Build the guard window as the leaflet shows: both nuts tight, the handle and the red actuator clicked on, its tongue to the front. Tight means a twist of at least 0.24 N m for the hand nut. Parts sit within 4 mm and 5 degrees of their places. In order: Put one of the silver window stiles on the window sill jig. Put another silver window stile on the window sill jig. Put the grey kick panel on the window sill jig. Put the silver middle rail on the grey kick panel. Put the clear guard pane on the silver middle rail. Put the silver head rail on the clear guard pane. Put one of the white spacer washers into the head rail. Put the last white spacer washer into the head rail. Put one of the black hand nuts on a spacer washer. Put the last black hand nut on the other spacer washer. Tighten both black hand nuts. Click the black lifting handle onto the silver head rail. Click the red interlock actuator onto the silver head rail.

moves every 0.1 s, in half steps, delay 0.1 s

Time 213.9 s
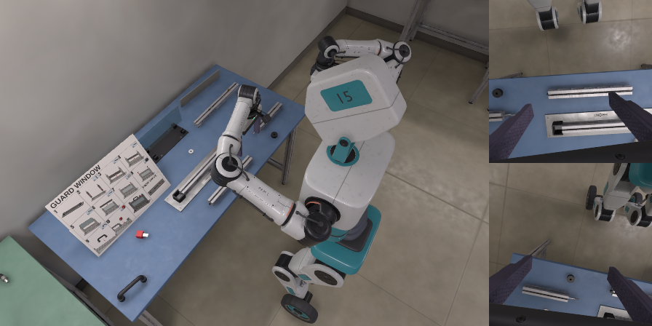C556 R574764508500600500448500414128e645717523 L502779465500600500448500414128e485718392

hold
R500494500 L500494500
R500480500e500480500 L500480500e500482500
R500466500e500464500 L500466500e500464500
R500460500e500460500 L500460500e500458500
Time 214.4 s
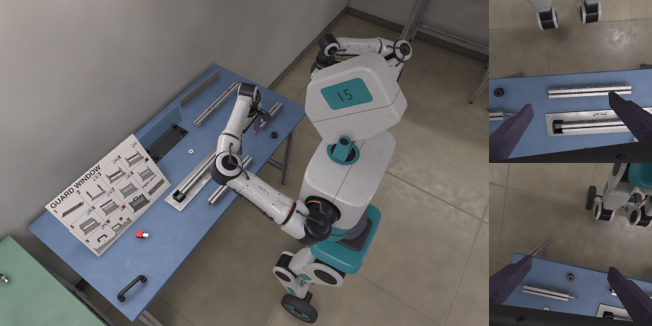C556 R574760509500600500448500415128e645713523 L502774465500600500448500414128e485714392

R500466500e501466501 L500466500e500464500
R500478500e501476501 L500478500e500476500
hold
R500500500
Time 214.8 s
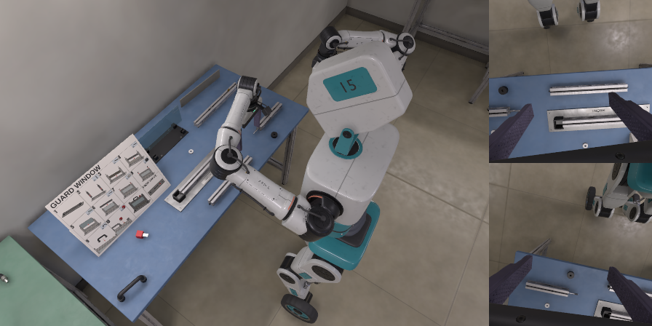C556 R574755508500600500448500414128e645708523 L502770465500600500448500414128e485708392

hold
hold
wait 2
R500500500499502501500
R500502503499506501500
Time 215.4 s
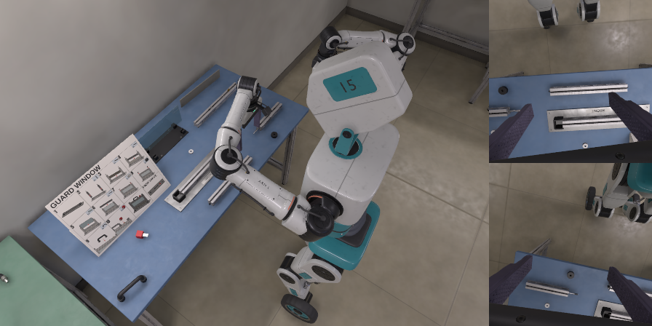C556 R574755508500600500448500415128e645708523 L502769465500600500448500414128e485708392

R501502504497510503500
R501502504494512503500e510510499
R500504506494514503500
R499504507496516504500e510512499
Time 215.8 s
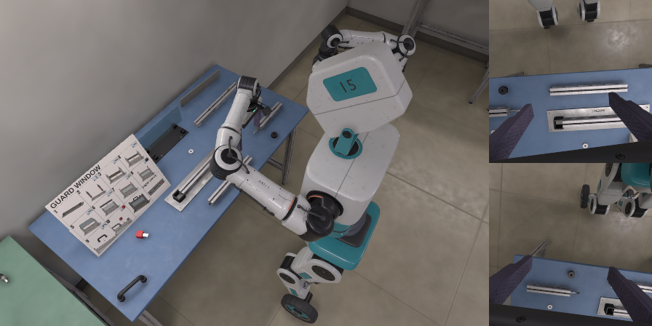C556 R574756510497600496439495421128e647711523 L502769465500600500448500414128e485708392

R499504507493520504500e516516499
R499506507490522507500e513522499
R497508506489522506500
R496510504489524506500e507528501
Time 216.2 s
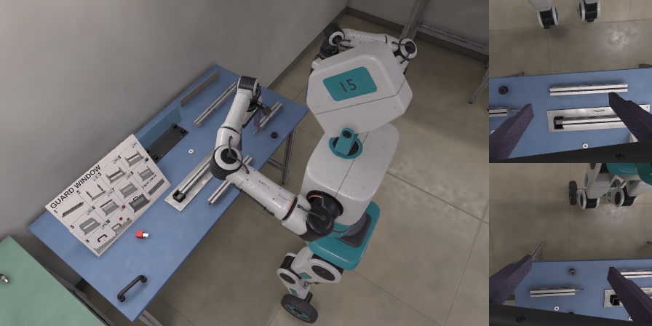C556 R574757511491599489427486433128e650716523 L502769465500600500448500414128e485708392

R491510503486524506500e508526500
R489510503486524506500e506530503
R486512500484526504500e500532506
R482512498483526503500e497536508
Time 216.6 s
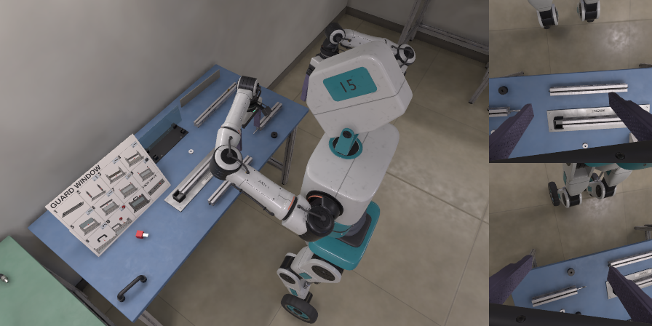C556 R571759511485597481417477449128e651723524 L502769465500600500448500414128e485708392

R477514497483524503500e491536511
R475514494482522501500e487534510
R470512493482522501500e482532513
R468510490483520500500e474532514 Le501500501
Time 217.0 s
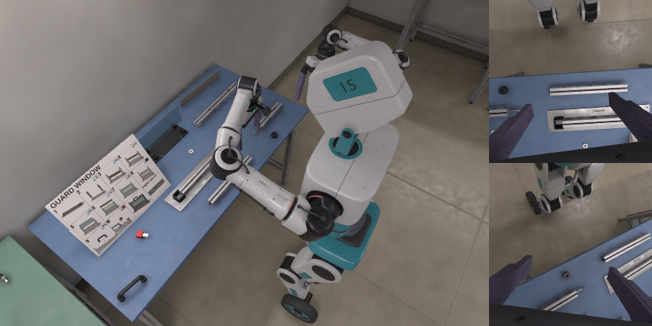C556 R565763510479593469409470471128e648731526 L502769465500600500448500414128e485708392

R465510487483518497500e469528517
R459508484484518496500e463520517 Le501498501
R459508481487518493500e462512518
R461506480489516491500e460510517
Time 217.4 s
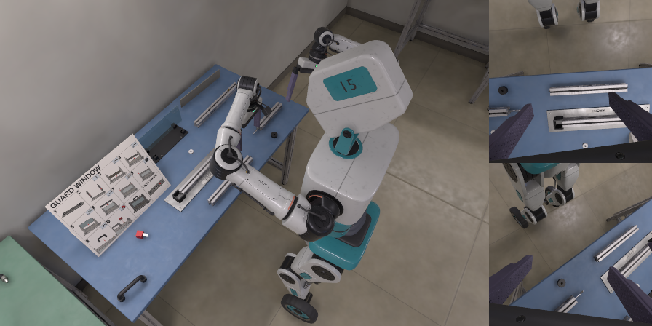C556 R557764507478590463405471485128e640736530 L502770465500600500448500414128e485708392

R462506481490514490500e457500517
R461504483493514490500e456490515
R462500484497514489500e455488514
R466500486500514486500e455482511 Le500498500
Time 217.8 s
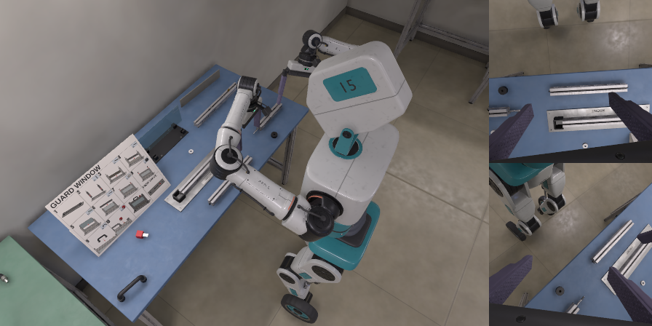C556 R548765502483590460402481498128e629735533 L502769465500600500448500414128e485708392

R469502488503514486500e458474508 Le500500500
R470500490504516487500e462468504
R473498496507516487500e463462503
R477496500509518486500e465460501
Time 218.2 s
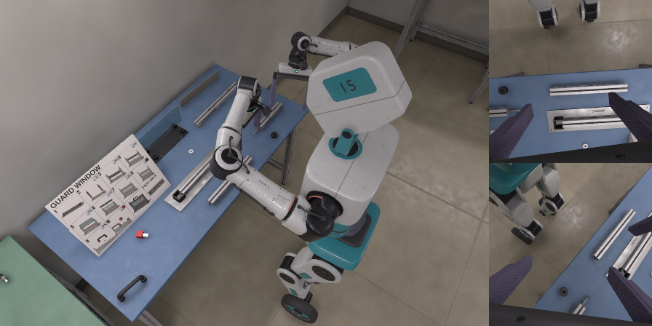C556 R542765501488593465401491508128e620728535 L502769465500600500448500414128e485708392

R482496504511518486500e470456498
R484498510513518487500e476454496
R486496514514520489500e480458494
R489492517516520490500e482458493
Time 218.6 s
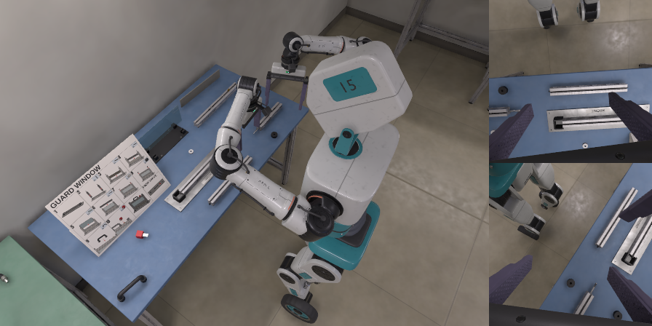C556 R538764503494597475403500523128e614718534 L502769465500600500448500414128e485708392

R491492520517520492500e486460491
R496492521516518493500e492458489
R497490523514518494500e494462489
R498488524514518494500e494464489
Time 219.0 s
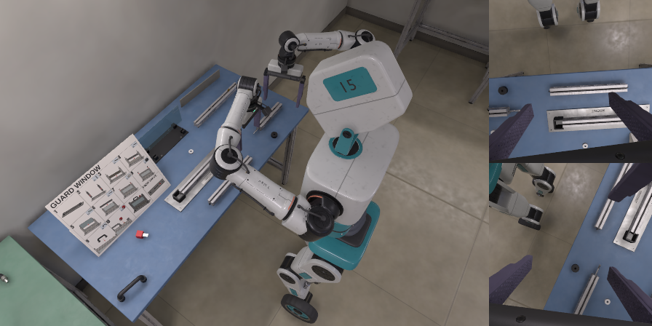C556 R537762507497599488407502537128e611709532 L502769465500600500448500414128e485708392

R500490523511516494500e496466487
R500490520510514496500e499468487
R501490518510512499500e501476490
R501490516510510499500e501482493
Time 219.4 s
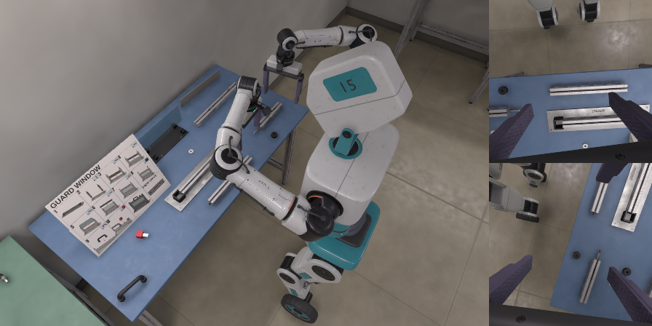C556 R537760512499600496412501548128e611702529 L502769465500600500448500414128e485708392

R503494511507508499500e500486494
R501496507504506499500e500488494
R501498504
hold
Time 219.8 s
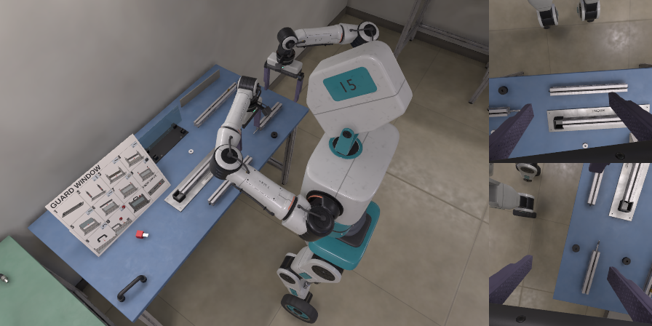C556 R538759514500600500414500552128e611700528 L502769465500600500448500414128e485708392

hold
hold
B500500506
B500500521
R497500500 B500500538
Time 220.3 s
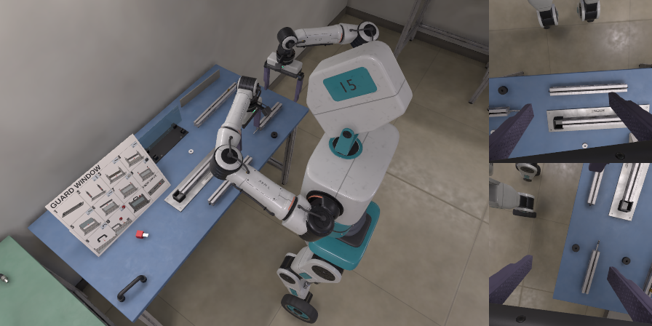C556 R535759513500600500413500549128e607700529 L500769462500600500451500413128e486708389

L497500497 B500500547
R497500497 B500500543
B500500529
B500500512
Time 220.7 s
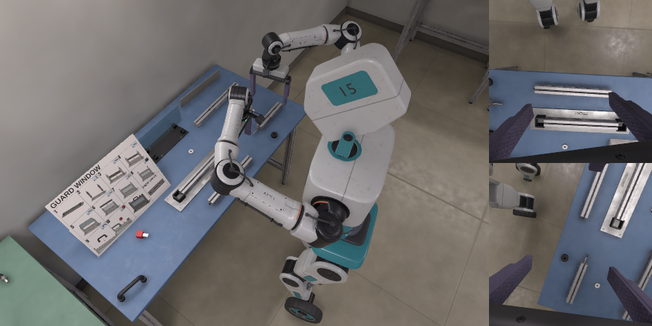C556 R521759505500600500408500539128e591700529 L493769451500600500461500408128e488708376

R503500503 L503500503 B503500507
B508500513
B512500523
B516501533
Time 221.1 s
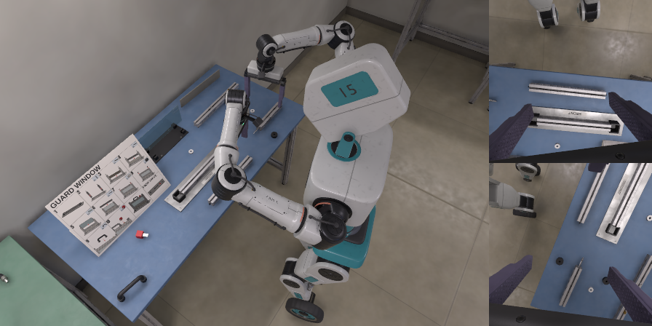C556 R516759503500600500406500535128e583700531 L490769448500600500465500406128e486708373

R499500499 L499500499 B521501541
B525501549
B528501556
R497500500 B530502562
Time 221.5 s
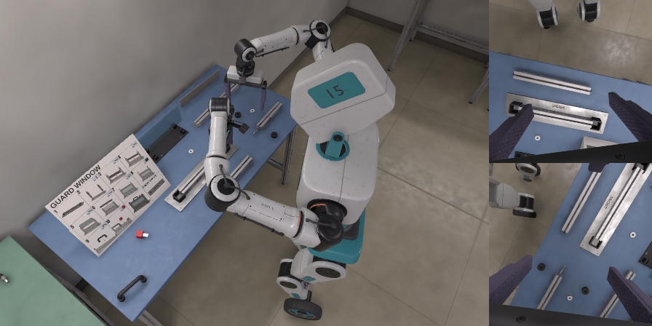C556 R493759495500600500402500522128e553700531 L474769437500600500478500402128e481708361

L500500497 B533502567
B535502571
R499500499 B537503575
B538503578
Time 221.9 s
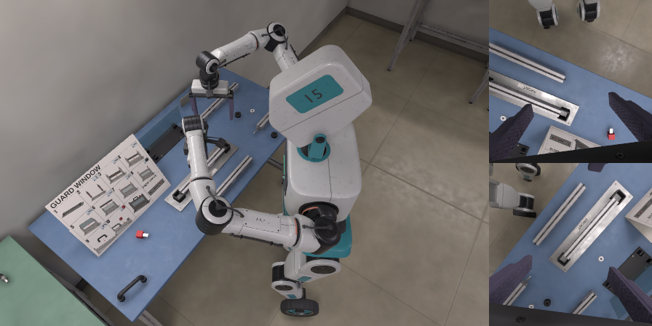C556 R460759476500600500400500501128e510700524 L455769416500600500499500400128e477708341

R500500497 B539503579
B539503579
B539503578
B538502576
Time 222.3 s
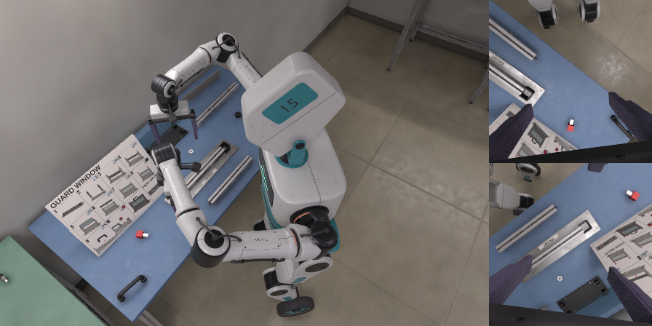C556 R428759446500600500403500476128e465700505 L438769386500600500524500403128e478708320

B536502573
L500500500 B534502569
B532502565
B530502559
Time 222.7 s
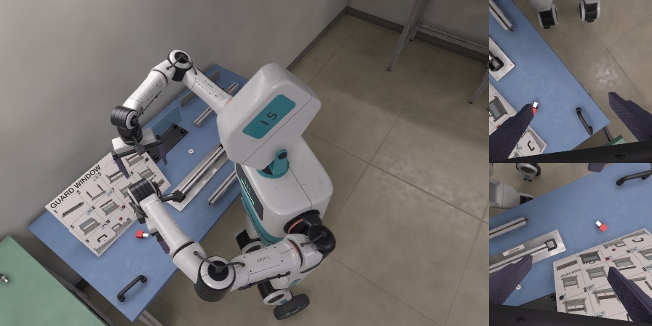C556 R404759409500600500412500453128e430700479 L429769354500600500547500412128e483708302

B526501552
B522501545
B518501537
B514500529
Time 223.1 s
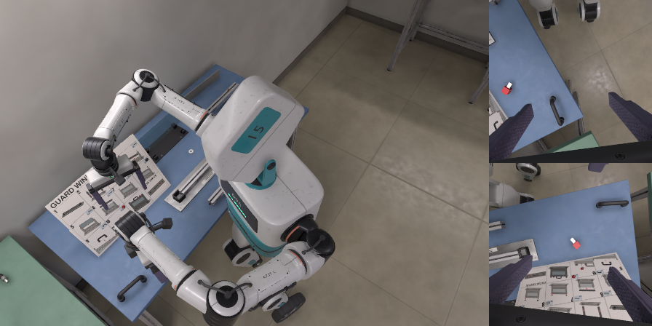C556 R396759388500600500419500442128e411700459 L427769336500600500558500419128e488708291

R500500503 L500500503 B510500520
B505500511
R501498504
hold
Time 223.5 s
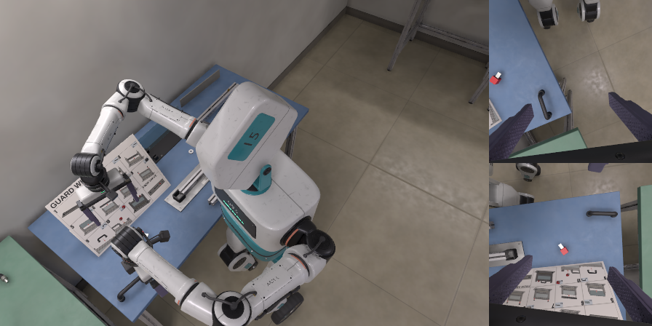C556 R393759379500600500422500437128e406700453 L427770329500600500563500422128e490708288

hold
hold
hold
hold
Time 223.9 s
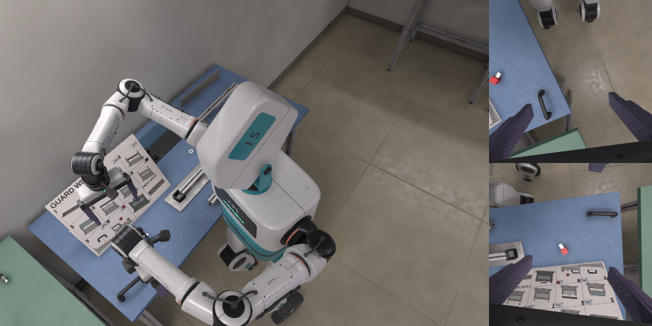C556 R394759380500600500422500438128e406700453 L427769329500600500562500422128e490708288

R484500527500528500460
R467500555500556500460
R463500565500566500460
R466500562500570500500
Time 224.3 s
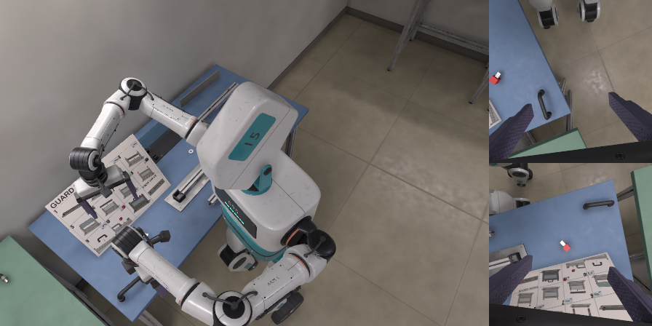C556 R389759387500600500408500461126e407704461 L427769329500600500562500422128e490708288

R468500556500572500460e514512537
R470500552503572500462
R471500551503572500500
R471502548500572500500
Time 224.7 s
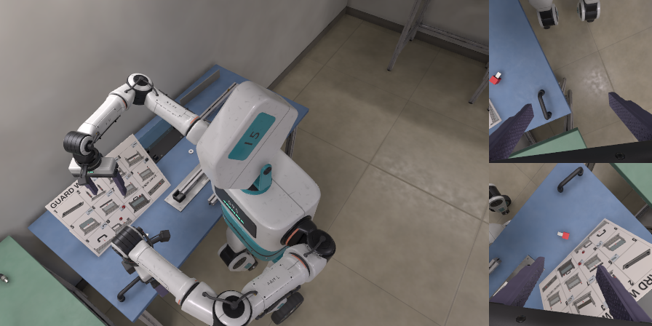C556 R382759400500600500401500516084e410707469 L427769329500600500562500422128e490708288

R473500546500572500500
R474498545501572501500
R474500545501572501500e511510520
R473500544501572501500e511506517
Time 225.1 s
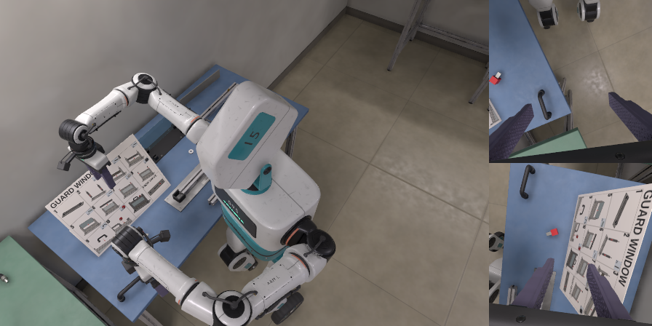C556 R375759411500600500430500572056e412711474 L427770329500600500562500422128e490708288

R474500542500572500500e506516514
R477500542501572499500e501524513
R476500544501574499500e503520511
R476500541501574501500e506512511
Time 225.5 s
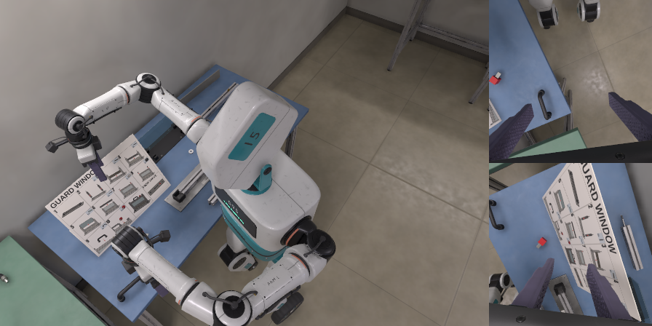C556 R370759420501600500473501596056e413715477 L427769329500600500562500422128e490708288

R476500541501572501500e506512511
R476500544501572501500e504512510
R476502544500572500500e506508509
R476500541500572500500
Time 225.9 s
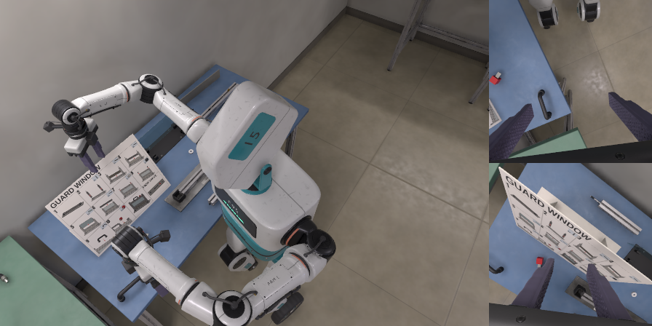C556 R365759429500600500529500596056e415717480 L427769329500600500562500422128e490708288

R476498541500572500500
R476500544501572501500
R474502545503572500500
R473500546501572499500
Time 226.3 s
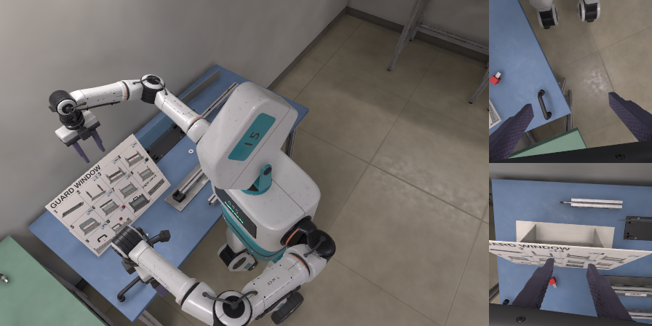C556 R359759439500600500576500565056e415719481 L427769329500600500562500422128e490708288

R473502546500572500500
R473506546501572501500
R471510548501572501500
R471518548501572501500
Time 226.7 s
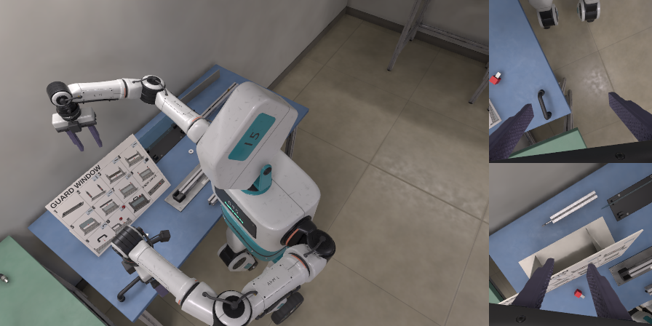C556 R353760449500600500599500514056e415720481 L427769329500600500562500422128e490708288

R471530548500572500500
R473542546500570500500
R477560542501566501500
R479580535501556501500
